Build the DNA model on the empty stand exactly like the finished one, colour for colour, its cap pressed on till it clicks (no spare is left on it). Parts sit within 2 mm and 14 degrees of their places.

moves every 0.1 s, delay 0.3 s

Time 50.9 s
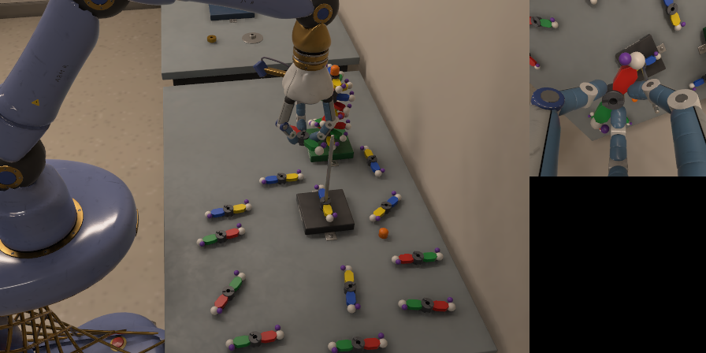C544 R518658443495600495579507561025t500479646i517511645m483511646e443576426

R518503510500498500500t500501500i500499500m499500501
R513505507t500500499i501499500
R509507505500499499500
R506507503t500501500i500499500
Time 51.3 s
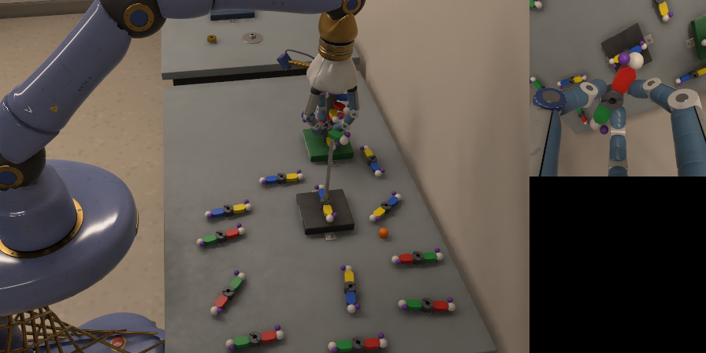C544 R529658449494600494575508566027t500478647i518511646m482511646e453586430

R503507501t500501500i500501500
Ri499500500
R500501500t500501500
hold
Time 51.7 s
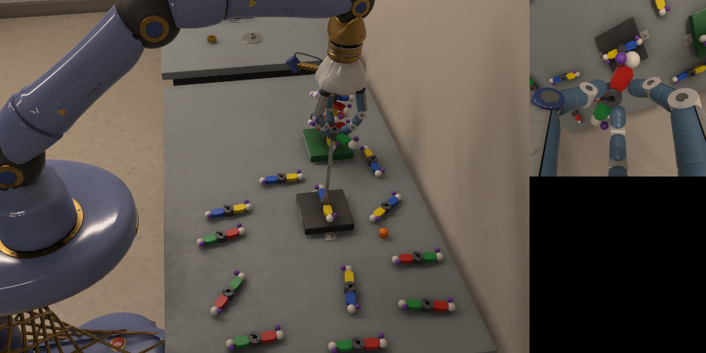C544 R532661451495600494574508567027t500478647i518510646m481511647e458591432

Rm501499499
hold
R499500501
R499500502499500499500
